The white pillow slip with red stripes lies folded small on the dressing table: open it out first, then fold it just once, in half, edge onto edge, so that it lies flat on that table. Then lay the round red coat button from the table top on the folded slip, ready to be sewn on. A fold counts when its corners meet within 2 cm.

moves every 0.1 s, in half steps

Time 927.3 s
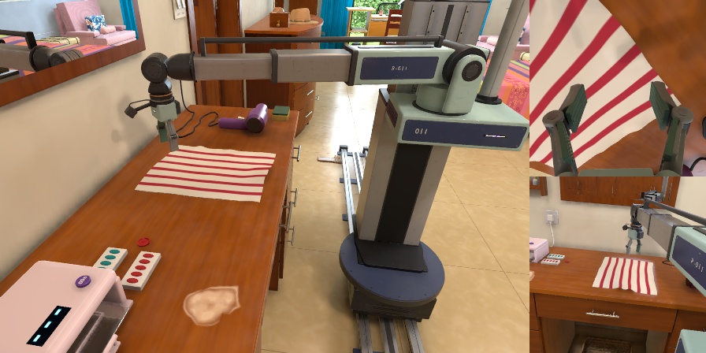C531 R427609479500600500437500578070e452552482

R499492510500452500495
R499492510500450500500
R498492508500450500500
R498492508500452500500
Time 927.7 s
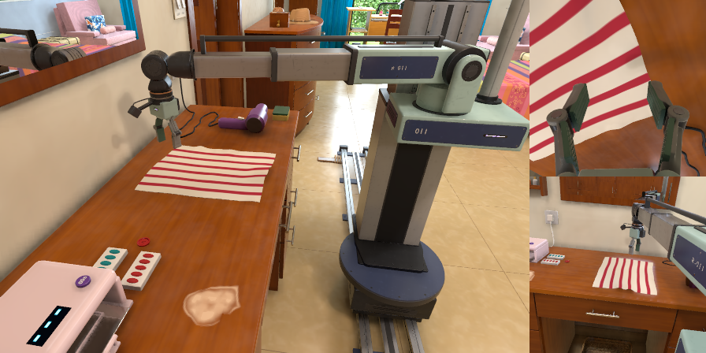C531 R427608481500600500419500558065e452551483

R499492510501452502497
R501490509501452502500
R501490509500452500500
R500492507500456500500
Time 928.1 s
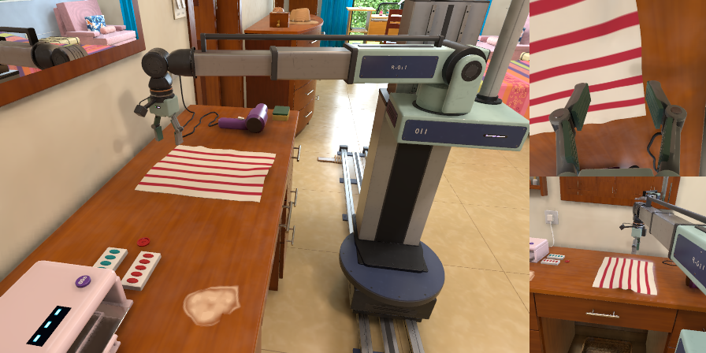C531 R427606482500600500406500535062e452550484

R499494505500462500500
R499496505500470500500
R499496503500478500500
hold
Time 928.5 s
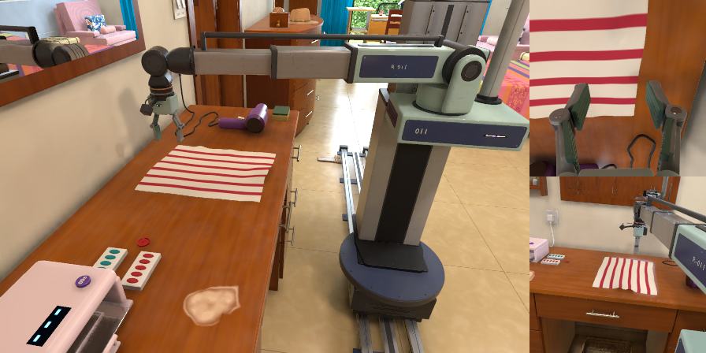C531 R427605483500600500401500517062e452549485

hold
hold
hold
hold
R501500497 B498500500
